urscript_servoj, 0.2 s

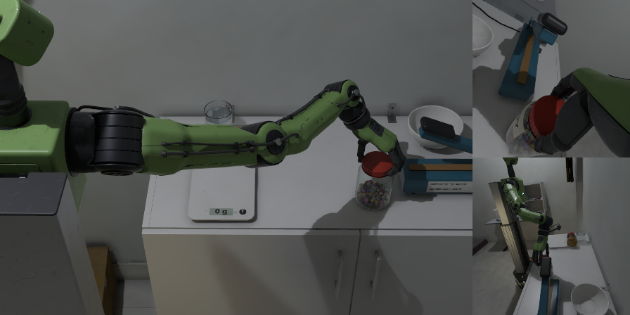R joints 38 48 36 -76 77, 425 -712 127, 0 0 -100, -33 -95 0, 68, tips 15 7 125, 21 89 125, 4 91 125, -13 85 121. Torso joints 780. Camera -877 -437 1401, 72 4 -69, 3 -100 -3
servoj([0.6709, 0.8443, 0.6196, -1.3315, 1.3433])
rq_move(74)
set_thumb([0.015, 0.007, 0.125])
set_index([0.021, 0.089, 0.125])
set_middle([0.004, 0.091, 0.125])
set_ring([-0.013, 0.085, 0.121])
set_torso([0.780])

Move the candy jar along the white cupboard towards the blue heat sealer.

servoj([0.6717, 0.8433, 0.6136, -1.3248, 1.3439])
rq_move(113)
set_thumb([0.017, 0.049, 0.116])
set_index([0.019, 0.065, 0.123])
set_middle([0.005, 0.076, 0.124])
set_ring([-0.012, 0.079, 0.121])
